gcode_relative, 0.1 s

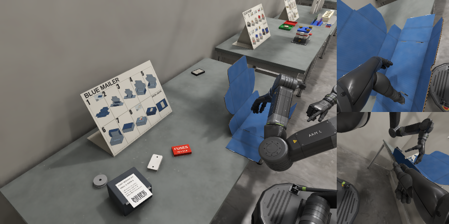R 174 -180 760, 16 39 -91, 36 84 42, 0, tips 55 104 74, 27 144 97, 5 26 88, -8 23 83, -21 26 80. L 360 61 872, -17 11 -98, -77 61 20, 96, tips 15 12 123, 21 -104 125, 4 -106 125, -13 -107 122, -28 -104 102. Base. Camera 198 1049 1550, 48 -64 -60, -79 -61 1

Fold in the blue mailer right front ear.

T1 M100 (middle) 0.0 0.5 -2.0
T1 M100 (ring) 0.1 0.3 -1.8
T1 M100 (little) -0.1 -0.2 -1.7
T2 G91 G1 X-5.5 Y-0.1 Z0.1 A0.6 B0.5 C3.6 S96.0
